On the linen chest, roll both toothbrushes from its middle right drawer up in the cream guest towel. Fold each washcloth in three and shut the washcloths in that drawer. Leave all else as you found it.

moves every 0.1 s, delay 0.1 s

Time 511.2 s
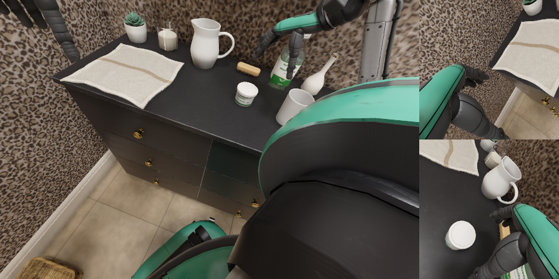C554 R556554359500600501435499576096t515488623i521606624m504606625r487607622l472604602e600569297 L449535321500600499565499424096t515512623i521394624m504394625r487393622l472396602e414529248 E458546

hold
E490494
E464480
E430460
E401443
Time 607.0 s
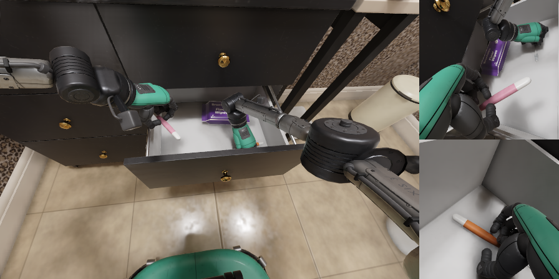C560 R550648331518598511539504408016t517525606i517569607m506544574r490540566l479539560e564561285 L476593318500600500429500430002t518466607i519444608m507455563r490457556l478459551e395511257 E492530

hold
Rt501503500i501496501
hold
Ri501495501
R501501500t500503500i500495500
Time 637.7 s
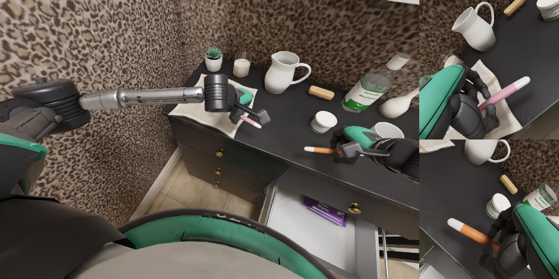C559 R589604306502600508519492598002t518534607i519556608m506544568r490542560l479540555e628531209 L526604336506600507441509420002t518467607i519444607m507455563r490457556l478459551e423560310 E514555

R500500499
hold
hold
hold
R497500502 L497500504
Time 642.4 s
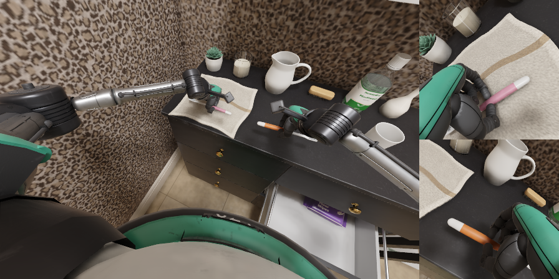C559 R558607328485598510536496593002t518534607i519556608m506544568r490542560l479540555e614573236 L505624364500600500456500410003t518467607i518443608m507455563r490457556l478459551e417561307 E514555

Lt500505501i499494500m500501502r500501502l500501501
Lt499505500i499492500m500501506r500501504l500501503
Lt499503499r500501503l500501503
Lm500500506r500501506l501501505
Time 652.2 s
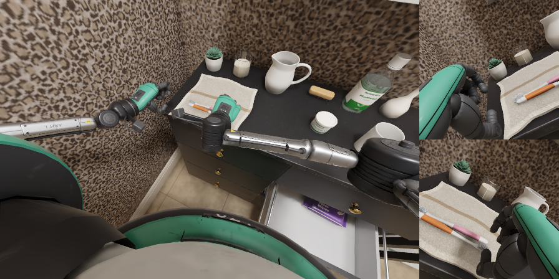C559 R509606344501589545540458582018t517524607i517570608m506543574r490540566l479539559e581569278 L463608360545577545465561429018t516476606i517430607m507457574r490460566l478460559e380543272 E514555

R510501480513499495500
R507501482511499495500
R505501486508500496500
R503501491506500498500
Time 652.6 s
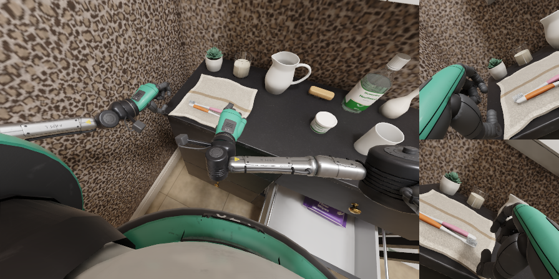C559 R513607337507580560536442573018t517524607i517570608m506543574r490540566l479539559e585571275 L463608360545577545465561429018t516476606i517430607m507457574r490460566l478460559e380544272 E514555

hold
R501500498501500499500
hold
hold
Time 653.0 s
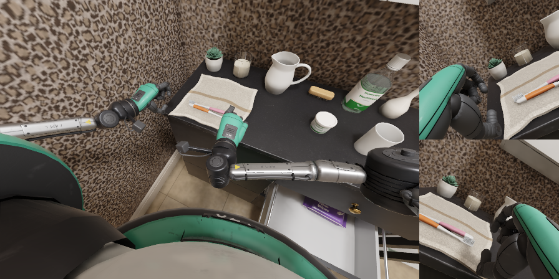C559 R514607335508577563535438571018t517524607i517570608m506543574r490540566l479539559e586571274 L463608360545577545465561429018t516476606i517430607m507457574r490460566l478460559e380544272 E514555

hold
hold
R500500501
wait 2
R499500500
hold
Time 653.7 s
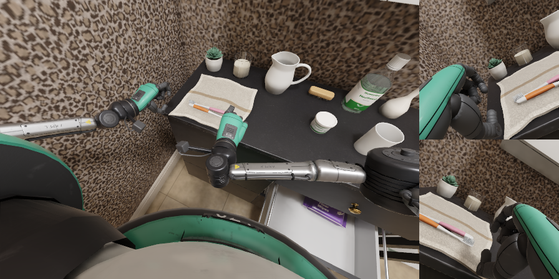C559 R514607335508577563535438571018t517524607i517570608m506543574r490540566l479539559e586571274 L463608360545577545465561429018t516476606i517430607m507457574r490460566l478460559e380544272 E514555

R500500500
Lt501501502i500498503m500500501
Lt501506509i499491511m499499512r500500503l500501501
Lt502518517i501478517m498489532r499499525l502504513
Lt499529515i503472513m498461546r496473551l499491538
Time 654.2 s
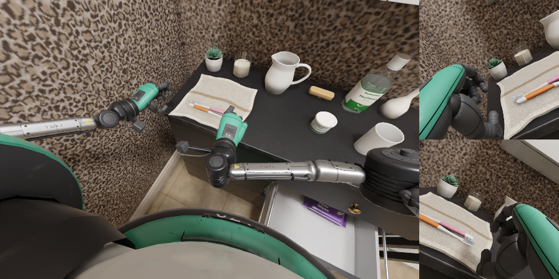C559 R514607335508577563535438571018t517524607i517570608m506543574r490540566l479539559e586572274 L463608360545577545465561429025t517480612i516424616m506457582r490460568l478461560e380544272 E514555

Lt500528507i504478505m498441536r497445550l494458547
Lt498518500i504490500m499449517r498442528l491437529
Lt498508498i502495499m500477502r501459505l494450506
Lt498503499m500491499r501482498l499475495
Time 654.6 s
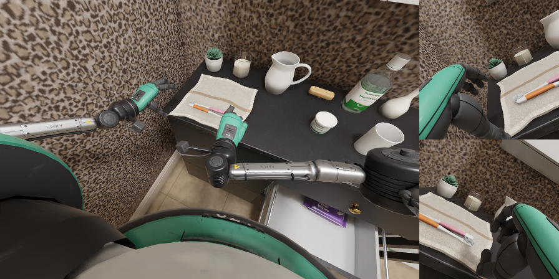C559 R514607335508577563535438571018t517524607i517570608m506543574r490540566l479539559e586572274 L463608360545577545465561429096t517511624i521397625m504398626r487406623l472413609e380544272 E514555

Lm500497500r500492499l501491496
Rt500499501i500501502m500500501 Li500499500
Rt501494508i499508510m499501512r500499505l500500502 Ll500496498
Rt501482516i501521517m498510532r499502527l502496512
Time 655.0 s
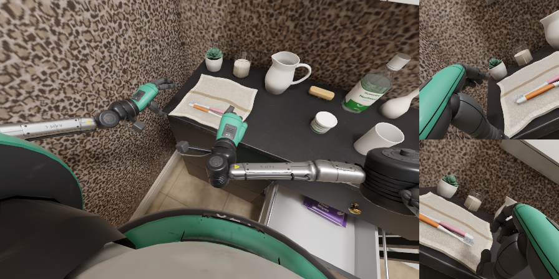C559 R514607335508577563535438571019t517523608i517571609m506543575r490540566l479539559e586572274 L463608360545577545465561429096t515512623i521394624m504394625r487394622l472398603e380544272 E514555

Rt501473515i503528513m498538546r497528550l499510539
Rt499472508i504522506m498559537r497561548l494543547
Ri504511500m500551517r499558527l491565528
Rt498492499i502505499m500524502r500539505l494554503
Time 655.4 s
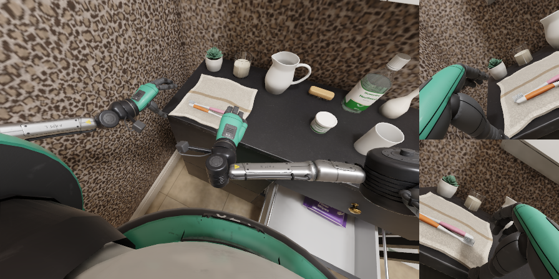C559 R514607335508577563535438571087t517493624i519602625m504589625r487580622l475562608e586572274 L463608360545577545465561429096t515512623i521394624m504394625r487393622l472396602e380544272 E514555

Rt498497499i501503499m500510499r500516498l500522495
Rm500504500l501507497
hold
Ri500501500
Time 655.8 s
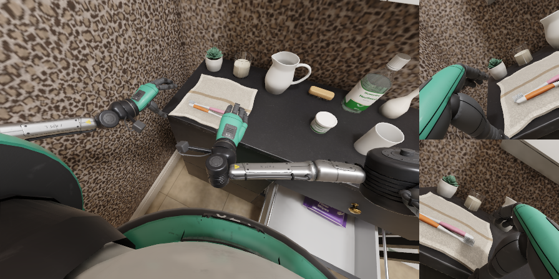C559 R514607335508577563535438571096t515488623i521605624m504606625r487606622l473601604e586571274 L463608360545577545465561429096t515512623i521394624m504394625r487393622l472396602e380544272 E514555

Rl500502499
hold
Rl499502499
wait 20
R499503501501500499500t500501500i500498500m500498500r500499500l500499500 L503503498501500500500t500499501i500501501m500501500r500501500l500501500
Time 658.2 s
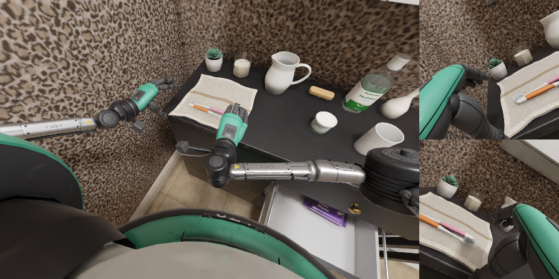C559 R514607335508577563535438571096t515488623i521606624m504606625r487606622l472604602e586572274 L463608360545577545465561429096t515512623i521394624m504394625r487393622l472396602e380544272 E514555

R497507502502499499500t500505501i500497501m500497500r500497500l500499501 L507506497502501499500t500495502i500502501m500503500r500502500l500502501
R494512503502498498500i500496501m500499500r500495500l500497502e492502503 L512511495503501499500t500493502m500501500r500505500l500503502
R494516504503498497500t500510502i500494501m500498500r500493500l501495503e490503503 L514514494504501499500t500487502i500503501m500502500r500505500l500503502
R494517504504499496500t500505500i500496500m500497500r500499500l501500500e489506502 L514517493505501499500t500498500i500507501m500505500r500503500l500501501
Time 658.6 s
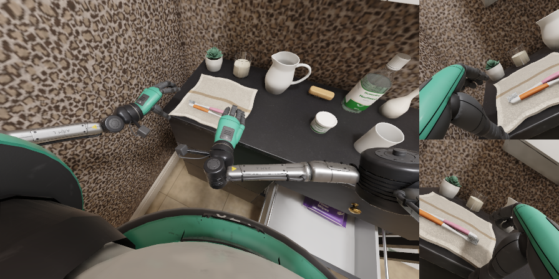C559 R512611336509575565532436570096t515493624i521602625m504604625r487602622l472602604e584572275 L467611359546575547465564431096t515507625i521396625m504396625r487397622l472398604e381548271 E514555

R495518502504499496500t500506500i500495500m500492500r500495500l500498501e489507500 L511518495505501499500t500498499m500508500r500504500l500503501
R496518501504498497500t500503500i500495500m500495500r500495500l500496502e491507499 L508519496505502499500t500499499i500504500m500505500r500504500l500504502
R497518500503498497500t500505500i500495500m500495500r500495500l500494503 L505519497505502499500i500503500m500505500r500504500l500505502
R499519498502499498500i500495500m500495500r500495500l500497501e494512492 L503520497t500495500i500503500m500505500r500504500l500504502
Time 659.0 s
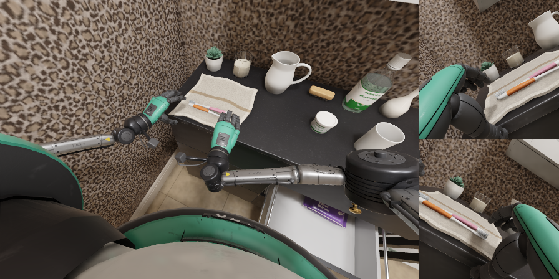C559 R510618338511571570527430566081t515500624i521595625m504598625r487596622l472598606e579574275 L471619357548571551465569437084t515502624i521404626m504403625r488402622l472404607e384557270 E514555

R499518497t500503500i500496500m500495500r500495500l500496502e496515488 L501520497501500500500t500495500i500503499m500505500r500504500l500503501
R499515497m500495500l500497501 L499516497i500503499m500505500r500504500
R499510497t500505500i500498500m500499500 L499511497i500504500r500504500
Rt500510500i500496500m500498500 L499506499t500493500r500503500
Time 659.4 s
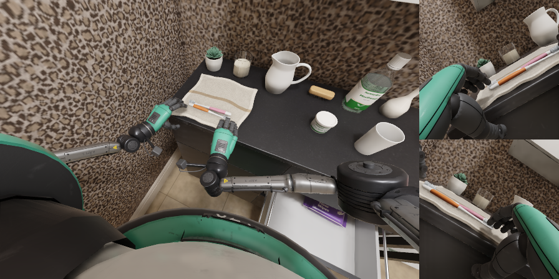C559 R510625337512570571526429565073t515503624i521590625m504592625r487591622l472592608e577579271 L471626356549570552465571439073t515497624i521408625m504409625r488407622l472408608e386563270 E514555

R500502499t500499500i500499500m500498500 Lt500499500l500501501
Rt500496500i500501500l500499501 Lt500501500
R500500500
Rt500498500l500499500 Ll500499500
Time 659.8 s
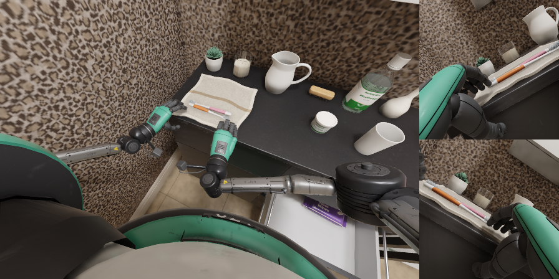C559 R510626336512570571526429566070t515505625i521589625m504590625r487591622l472592608e577580271 L471627355549570552465570439070t515495624i521410626m504410625r488409622l472409608e387564270 E514555

R500500500 Ll500499500
R500501500 L500501500
R500503500 L500503500
R500503500 L500504499
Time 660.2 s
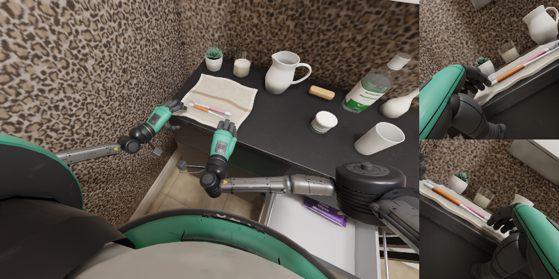C559 R510626337512570571526429566071t515504625i521590625m504590625r487591622l473588610e577580271 L471628355549570552465570438071t515496624i521410626m504410625r488409622l472408608e387564270 E514555

R500504499 L500503499
R500504499 L500503500
R500504499 L500504500
R500503500 L500504500
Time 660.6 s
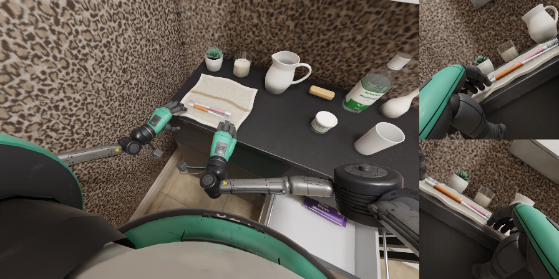C559 R510627336512570571526429565072t515504625i521590625m504591625r487591622l473588610e576581270 L471629355548570552465570438071t515496624i521410626m504410625r488409622l472408608e387565270 E514555

R500503500
R500503500r500499500 L500502500
R500503500i500499500m500497501
Rr500498500
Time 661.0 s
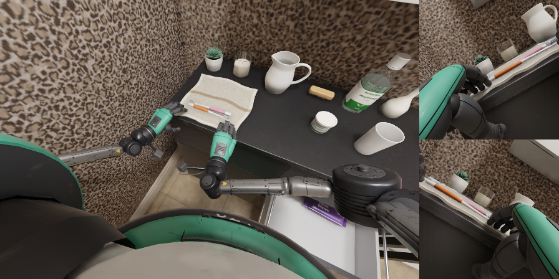C559 R510628336512569571526429565073t515504625i521591625m504592625r487592622l473588610e576581270 L471630355549570552465571439071t515496624i521410626m504410625r488409622l472408608e388566270 E514555

Ri501498500m500496501
Rm500495500r500497500
Ri500497500
Rm500495500 Lm500501500
Rm500494500
Rr500497500 L500501500
hold
R500502500i500498501m500494500 L500502500
R500502499m499493500
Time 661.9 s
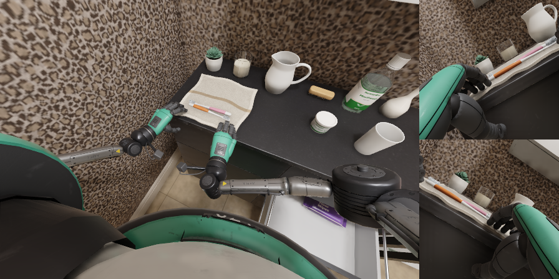C559 R510628337512569571526428565072t515504625i521590625m504591625r487591621l473588610e576581270 L471631355549570552465571439071t515496624i521410626m504410625r488409622l472408608e388566270 E514555

Ri500497501 L499502500
hold
R500502500m500493500 L500502500m500502500r500501500
Rr500498501 Lm500503500
Ri500498500
hold
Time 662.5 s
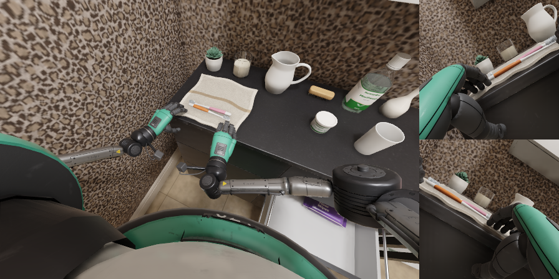C559 R509628336512569571526429565071t515504625i521589626m504590625r487590622l473588609e576581270 L471631355549570553465571439072t515496624i521410626m504409625r488409622l472408608e388566270 E514555

R500503499t500501500i500502500m500498500r500498500l499502500 L500501499t500497500m500501500r500504500l500503501
R499502498t500506500i500500499r500496500l499499500 L499501498t500493500i500502500m500502500r500505500l500504501
R499502497t500501500m500499500r500499500l500502499 L498501497t500499500i500499500m500501500r500503500l500502501
R498501496t500503500i500499500r500496500l500499500 L498501496t500496500i500502500m500503500r500505500l500503500
R497501495t500510500i500495501m500494500r500494500l500498500 L498500495t500501500r500502500l501500500
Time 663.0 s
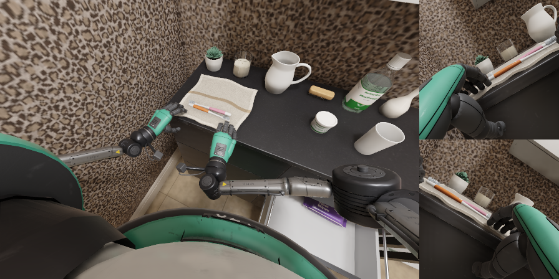C559 R509628336512569571526429565069t515507625i521590625m504591625r487590622l472588609e576581270 L471631354549570553465571439067t515492624i521410626m504409625r488410622l472411609e388566270 E514555

R496500493t500501500i500496500m500495500r500496500l500499500 L497499494i500504500m500505500r500503500
R496500492t500501500i500496500m500495500r500496500l500499500e500506493 L496499493t500499500i500504500m500505500r500504500l500501500
R496500492t500497500i500496500m500495500e501508491 L497499493i500504500m500505500l500502500
R497500493t500501500i500495500m500495500r500495500l500498500e500507491 L497499493t500497500i500504500m500505500r500505500l500503500
